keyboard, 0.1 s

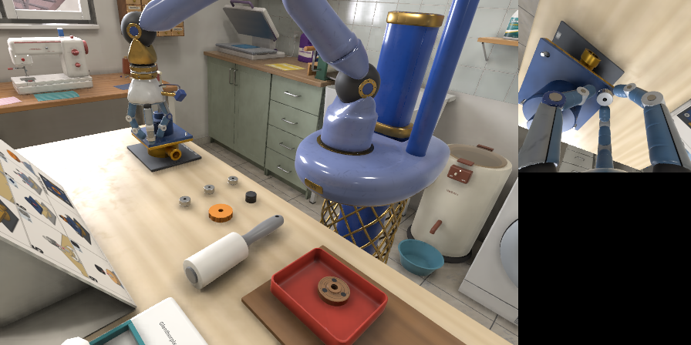R -262 322 761, 0 100 0, -67 0 -74, 32, tips 0 -24 147, 21 12 147, -21 12 146. Base. Camera 410, 3 48 88, 100 -6 0

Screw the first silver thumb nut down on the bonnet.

-
